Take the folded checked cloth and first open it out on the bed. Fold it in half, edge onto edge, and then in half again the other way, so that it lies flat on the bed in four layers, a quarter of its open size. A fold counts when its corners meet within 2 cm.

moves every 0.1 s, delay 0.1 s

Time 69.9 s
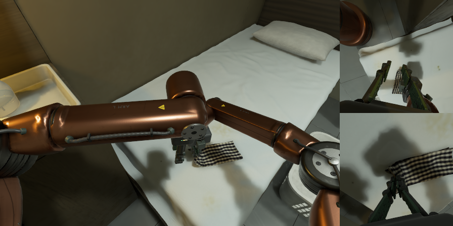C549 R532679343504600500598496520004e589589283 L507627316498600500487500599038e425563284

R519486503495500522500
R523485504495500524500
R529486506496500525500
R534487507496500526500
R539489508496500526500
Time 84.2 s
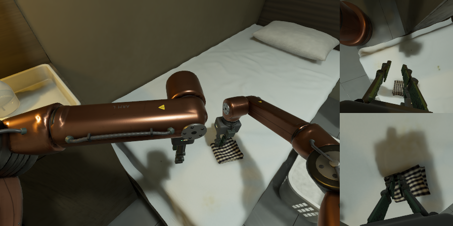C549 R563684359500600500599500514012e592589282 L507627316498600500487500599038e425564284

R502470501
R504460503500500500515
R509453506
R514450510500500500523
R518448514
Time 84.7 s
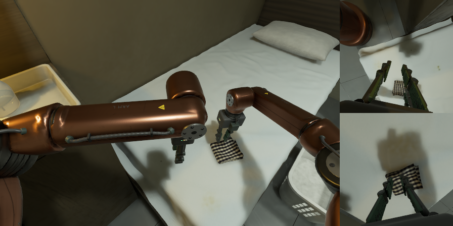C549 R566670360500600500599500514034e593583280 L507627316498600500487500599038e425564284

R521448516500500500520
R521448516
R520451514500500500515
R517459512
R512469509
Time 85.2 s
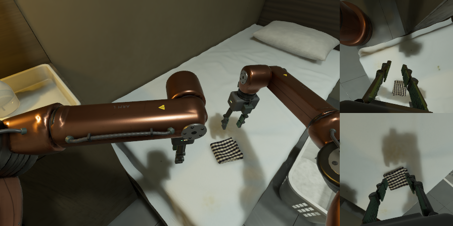C549 R574651366500600500599500514060e590581281 L507627316498600500487500599038e425564284

R507481505
hold
hold
hold
R500499500
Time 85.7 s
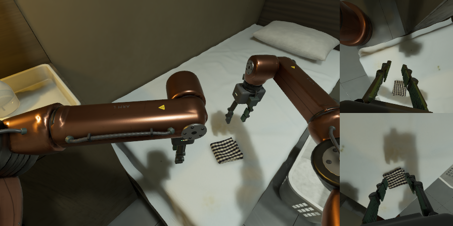C549 R575646368500600500599500514060e588580281 L507627316498600500487500599038e425564284

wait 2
R502506499500500500497
R505515498499500501500
R510530496499500503492
R513542495499500505486
R516552493499500506500e523521496
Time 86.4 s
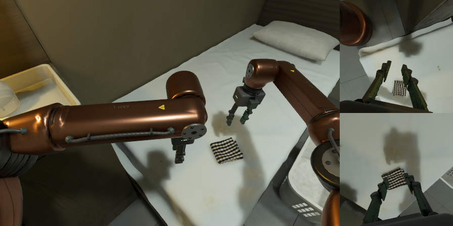C549 R578653367498600499599502514046e591584281 L507627316498600500487500599038e425564284

R518556493500501507491e524524496
R518557493500501507500
R517555493500501506500
R511549495
R507543497500500502500
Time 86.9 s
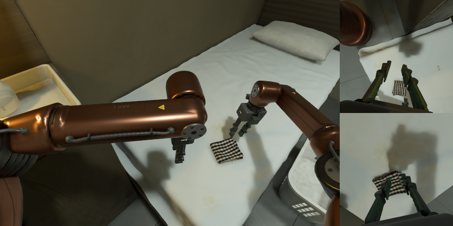C549 R584675365489599498599511513037e599595280 L507628316498600500487500599038e425564284

R503533498
R502524499500500501495
R500515498
R500508497500500500491
R500502496
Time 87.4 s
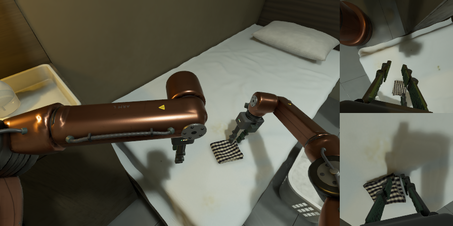C549 R585685364488599498598512513028e599600280 L507628316498600500487500599038e425564284

R501499496500500500494
R501499496
R501500496500500500500
hold
hold
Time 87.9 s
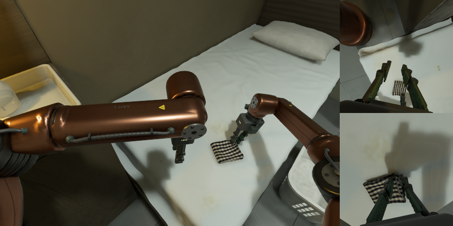C549 R585685363488599498598512513022e601599279 L507628316498600500487500599038e425564284

hold
R500499499500500500497
hold
R500499499
hold
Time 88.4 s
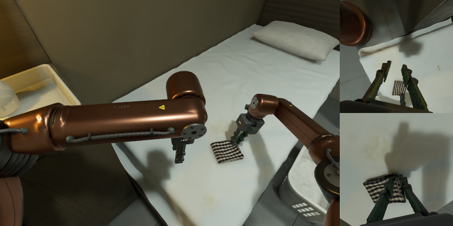C549 R585685362488599498598512513019e602599279 L507628316498600500487500599038e425564284

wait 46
R500500500500500500496
R499500500
hold
hold
hold
hold
hold
hold
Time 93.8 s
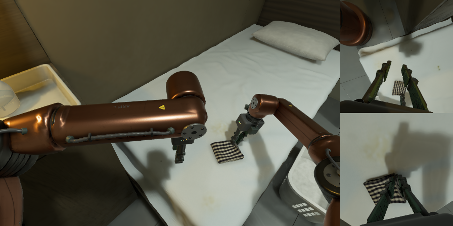C549 R585685362488599498598512513015e601599279 L507628316498600500487500599038e425564284

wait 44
R500499499500500500504
R501496499
R501493500500500500505
R501488500
R501483500500500500504
R500479500500500499500
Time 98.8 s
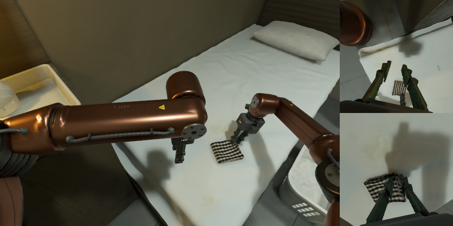C549 R585683362488599498598512513022e602598279 L507628316498600500487500599038e425564284

R498475501501500498509
R494466503501500497500
R490456505501500495516
R486446507501500494500
R483441509501500494518
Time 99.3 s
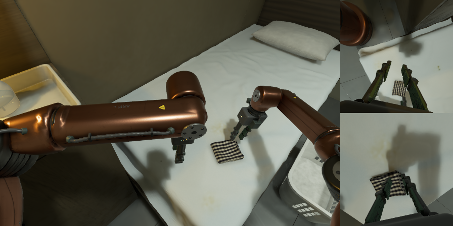C549 R584671364492600499599508513041e599590279 L507628316498600500487500599038e425564284

R482441510500500494500
R482444510500500495508
R484454508500500495500
R488464506
R493479503
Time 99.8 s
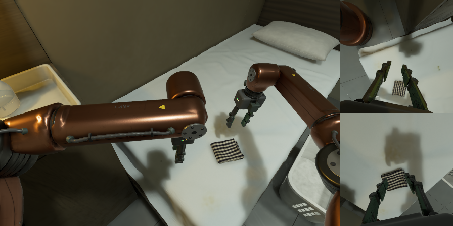C549 R577650367499600500599501513060e590582282 L507628316498600500487500599038e425564284

R497489501
hold
hold
hold
hold
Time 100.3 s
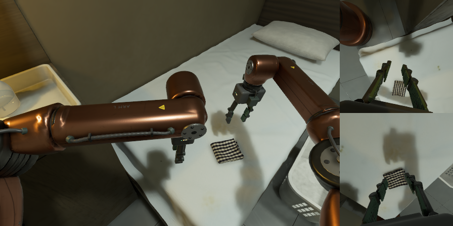C549 R576646368500600500599500513060e588581282 L507628316498600500487500599038e425564284

hold
R502507499500500500495e502498498
R506516497500500501483
R512530495500500503500
R517542493500500505474
R521553491500500506500
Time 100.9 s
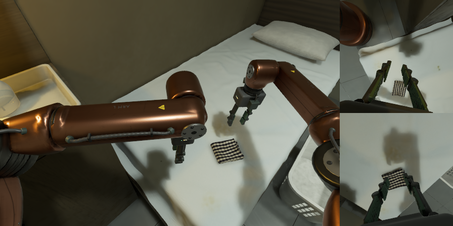C549 R579654367498600499599502513040e592583281 L507627316498600500487500599038e425564284

R522558490500500506480
R522558490500500505500
R519555491500500505500
R514549494
R508543496
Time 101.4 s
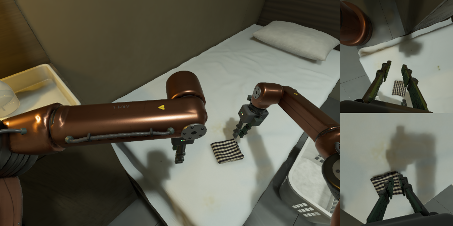C549 R586676363491600499599509513020e601593279 L507627316498600500487500599038e425564284

R504534498500500501500
R501525499500500500495
R499515500
R497508500500500500491
R497503499
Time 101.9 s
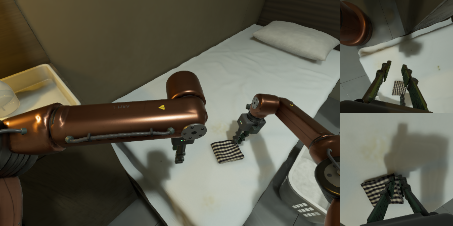C549 R587686363490600499599510513012e601599279 L507627316498600500487500599038e425564284

R496501499500500500495
R496500499
R496500499
R496500499500500500495
R496500499
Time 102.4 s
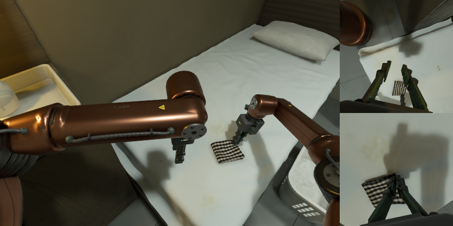C549 R586686363490600499599510513001e601599279 L507627316498600500487500599038e425564284

hold
hold
R498500500501500498500
R498499500501500495500
R498499499502500490500
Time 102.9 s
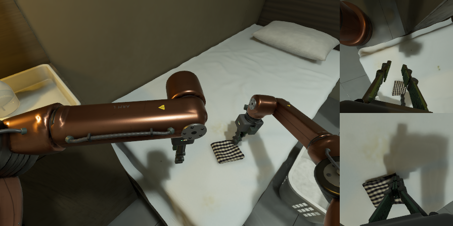C549 R585686363492600499599508513000e601598279 L507627316498600500487500599038e425564284

R497498499502500486500
R497498499502500483500
R497498499502500482500
R498498499502500483500
R497498500502500486500
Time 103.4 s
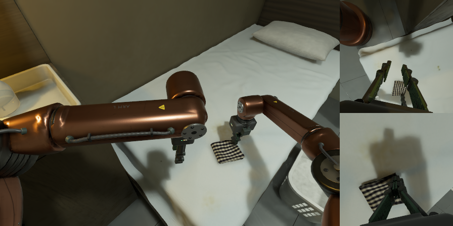C549 R584686362513599502598487513000e595592281 L507627316498600500487500599038e425564284

R498497502502500491500
R499497504501500495510
R501497504500500498508
R503496503500500499513
R503492501
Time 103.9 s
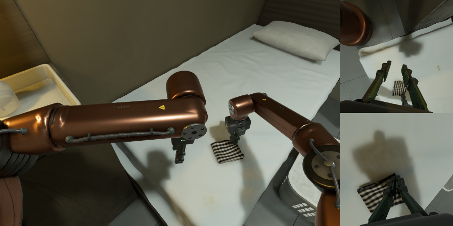C549 R584685364521598503597479513009e591590283 L507627316498600500487500599038e425564284

R503484500500500500506
R501474500
R498464501500500502513
R494456503500500504500
R490451504499500507524
